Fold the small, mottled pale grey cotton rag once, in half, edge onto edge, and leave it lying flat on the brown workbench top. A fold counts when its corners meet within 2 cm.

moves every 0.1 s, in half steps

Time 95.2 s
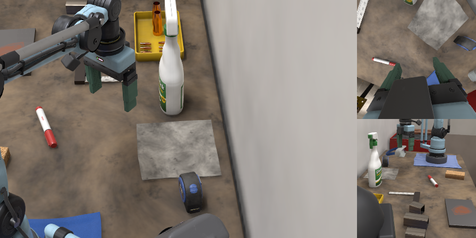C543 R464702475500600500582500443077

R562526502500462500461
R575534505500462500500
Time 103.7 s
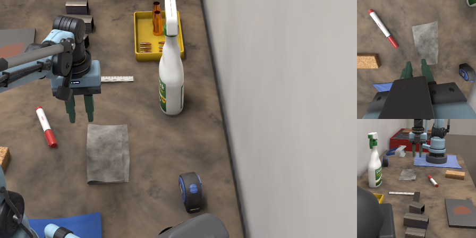C543 R446713471500600500599500510026

done
